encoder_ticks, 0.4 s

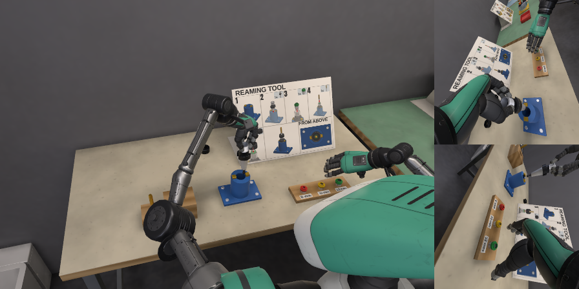R joints 35 63 -18 109 79 -64 -56, 543 -292 81, 45 -17 -88, 32 95 -2, 96, tips 15 -12 123, 21 106 124, 4 106 125, -13 107 122, -28 104 102. L joints 87 25 -47 75 79 -87 -15, 596 62 228, -1 -1 -100, -51 86 0, 19, tips 16 -30 124, 22 -61 125, 3 -67 126, -13 -58 122, -28 -60 109. Torso joints 230. Base. Camera -154 302 879, 76 -15 -64, -20 -98 0
2441,2761,1845,3286,2950,1319,1411,96,15,-12,123,21,106,124,4,106,125,-13,107,122,-28,104,102,3040,2327,1509,2906,2952,1053,1874,19,16,-30,124,22,-61,125,3,-67,126,-13,-58,122,-28,-60,109,230,0,0,2048

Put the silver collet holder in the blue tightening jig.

2440,2762,1845,3287,2951,1319,1411,96,15,-12,123,21,106,124,4,106,125,-13,107,122,-28,104,102,2987,2369,1501,2997,2911,1103,1864,5,17,-65,108,20,-41,117,5,-48,117,-12,-58,122,-28,-60,109,230,0,0,2048
